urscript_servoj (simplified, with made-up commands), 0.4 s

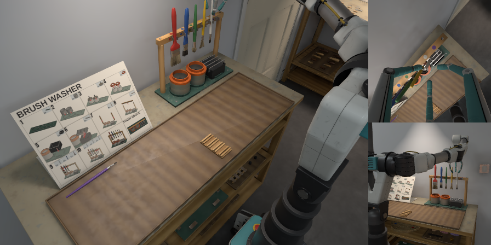R joints 100 35 -71 43 -104 106 -6, 712 -333 350, 9 0 -100, -97 -21 -9, 48, tips 0 -30 200, 26 15 200, -26 15 200. Torso joints 386. Base. Camera -29 591 851, 49 -50 -72, -70 -71 2
servoj([1.7538, 0.6145, -1.2423, 0.7447, -1.8127, 1.8579, -0.1075])
rq_move(185)
set_thumb([0.000, -0.030, 0.200])
set_index([0.026, 0.015, 0.200])
set_middle([-0.026, 0.015, 0.200])
set_torso([0.386])
set_base([0.000, 0.000, 0.0000])

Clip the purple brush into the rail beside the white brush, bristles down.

servoj([1.6814, 0.8478, -1.1632, 1.2418, -1.7591, 1.8417, 0.1379])
rq_move(201)
set_thumb([0.000, -0.023, 0.200])
set_index([0.021, 0.012, 0.200])
set_middle([-0.021, 0.012, 0.200])
set_base([0.000, 0.000, 0.0002])
